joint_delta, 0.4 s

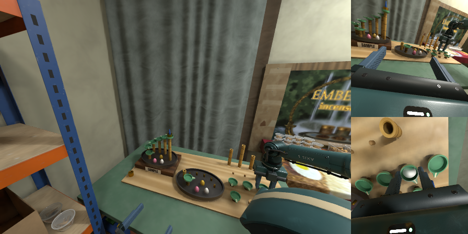R joints 80 117 -100 94 -87 71 -142, 181 -648 45, 0 0 -100, -88 -48 0, 42. L joints 28 22 -73 111 154 7 59, 344 -157 111, 33 -94 7, -94 -34 0, 110. Torso joints 357. Base. Head -38 18. Camera 103 -57 529, 75 -58 -31, -61 -79 0

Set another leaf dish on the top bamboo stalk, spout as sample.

R506516545514499550501497 L500500500501500501500500
